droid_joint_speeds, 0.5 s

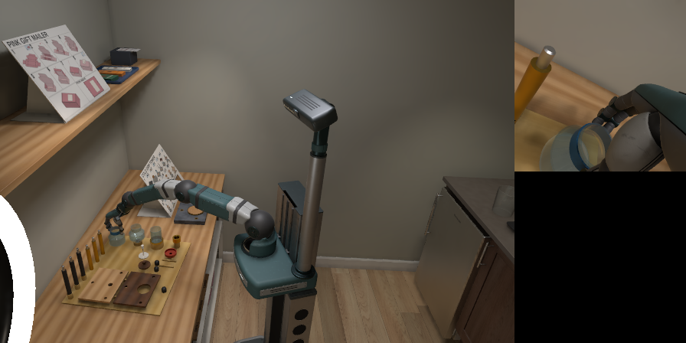R joints 44 76 43 24 0, 634 -527 85, 0 0 -100, 73 -69 0, 58, tips 15 7 125, 23 79 126, 6 80 125. Torso joints 706. Base. Camera 454 1134 1252, -28 -84 -47, -96 29 4

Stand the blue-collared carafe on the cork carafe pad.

[0.00, 0.00, 0.00, 0.00, 0.00, 0.65, 0.002, 0.043, -0.005, -0.001, -0.022, -0.004, 0.000, -0.025, -0.004, 0.000, 0.000, 0.000, 0.000]
